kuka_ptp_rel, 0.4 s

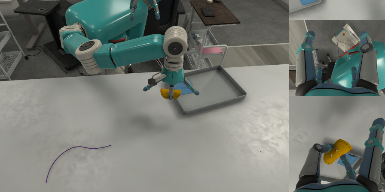R joints 111 46 -65 54 -87 107 91, 634 -231 102, 2 1 -100, -54 84 0, 23, tips 0 -18 123, 95 0 110, 0 18 123, -93 0 111. L joints 140 23 -56 70 -60 116 2, 351 -50 262, 0 0 -100, 0 -100 0, 126, tips 0 73 123, 73 0 123, 0 -73 123, -73 0 123. Torso joints 159. Camera 885 -661 621, -45 51 -74, 76 65 -1

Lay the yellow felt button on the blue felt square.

R: PTP_REL {A1 3.82, A2 -7.95, A3 -3.91, A4 -2.27, A5 4.18, A6 -1.55, A7 -9.28}
R: GRIP(20.5)
R: SET_index({index_x 2.1, index_y 0.0, index_z -1.3})
L: PTP_REL {A1 0.09, A2 0.13, A3 -0.27, A4 0.11, A5 0.21, A6 -0.20, A7 -0.05}
